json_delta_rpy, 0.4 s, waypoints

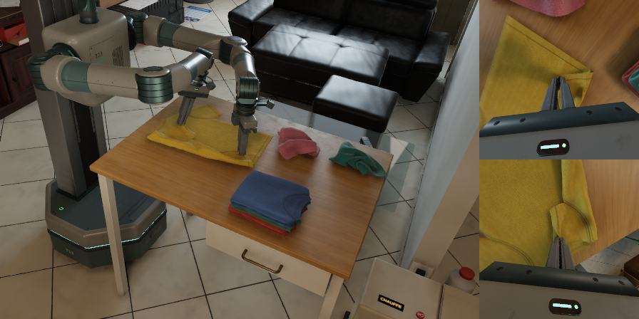R 423 32 794, -17 -29 -94, -47 -82 34, 2. L 696 11 778, 0 0 -100, 69 -72 0, 8. Base. Camera 1188 -1152 1728, -31 72 -62, 89 45 7

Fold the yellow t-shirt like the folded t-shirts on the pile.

{"right": {"position": {"x": 0.1, "y": 0.1, "z": 0.0}, "rotation": {"roll": -0.1, "pitch": 0.0, "yaw": -0.1}, "grip": 0.00}, "left": {"position": {"x": 3.5, "y": -3.5, "z": 0.5}, "rotation": {"roll": 0.0, "pitch": -0.1, "yaw": 0.0}, "grip": 0.04}}
